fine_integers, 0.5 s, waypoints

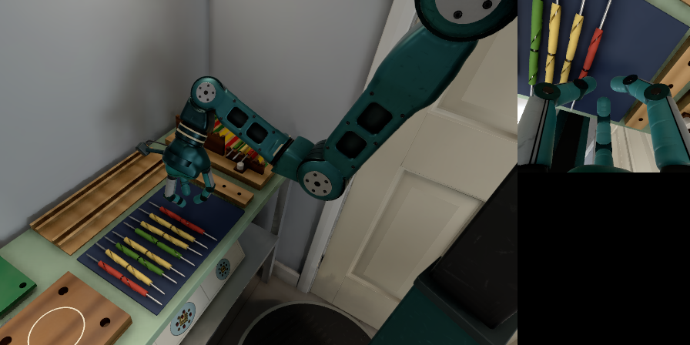R 387 202 65, 0 0 -100, 26 -97 0, 22, tips 0 -20 152, 17 10 153, -17 10 152. Base. Camera -108 453 653, 54 -50 -67, -60 -79 10
38655,20207,6509,31121,4128,68,2231,0,-1968,15224,1661,959,15255,-1689,975,15226,0,0,0

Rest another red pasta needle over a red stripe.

37535,22649,5383,30855,6011,31,2204,0,-1932,15193,1691,930,15251,-1701,978,15223,0,-1,4
